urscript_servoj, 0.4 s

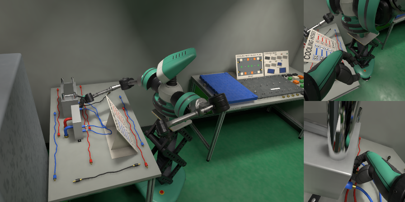R joints 31 58 -30 79 13 -93 126, 480 -606 912, 28 -27 -92, -39 -91 15, 16, tips 13 31 124, 24 61 125, 6 63 125, -10 43 56, -22 42 51. L joints -2 132 0 117 -20 88 94, 254 291 1143, -35 20 -92, 32 94 9, 29, tips 15 -25 124, 24 -69 125, 7 -68 125, -10 -40 66, -21 -39 60. Torso joints 320. Base. Camera 977 1014 2093, -51 -65 -56, -81 57 8
servoj([0.5375, 1.0120, -0.5282, 1.3819, 0.2235, -1.6231, 2.1904]) # right
rq_move(212) # right
set_thumb([0.013, 0.031, 0.124]) # right
set_index([0.024, 0.061, 0.125]) # right
set_middle([0.006, 0.063, 0.125]) # right
set_ring([-0.010, 0.043, 0.056]) # right
set_little([-0.022, 0.042, 0.051]) # right
servoj([-0.0336, 2.2982, 0.0011, 2.0495, -0.3505, 1.5376, 1.6461]) # left
rq_move(179) # left
set_thumb([0.015, -0.025, 0.124]) # left
set_index([0.024, -0.069, 0.125]) # left
set_middle([0.007, -0.068, 0.125]) # left
set_ring([-0.010, -0.040, 0.066]) # left
set_little([-0.021, -0.039, 0.060]) # left
set_torso([0.320])
set_base([0.000, 0.000, 0.0000])

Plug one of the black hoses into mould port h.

servoj([0.4001, 1.0411, -0.3887, 1.4652, 0.3085, -1.6199, 2.4368]) # right
rq_move(193) # right
set_thumb([0.013, 0.028, 0.124]) # right
set_index([0.024, 0.065, 0.125]) # right
set_middle([0.006, 0.066, 0.125]) # right
set_little([-0.021, 0.041, 0.051]) # right
servoj([-0.0350, 2.2986, 0.0022, 2.0489, -0.3502, 1.5375, 1.6463]) # left
rq_move(177) # left
set_middle([0.007, -0.069, 0.125]) # left
set_little([-0.021, -0.040, 0.059]) # left
set_base([0.000, 0.000, -0.0005])
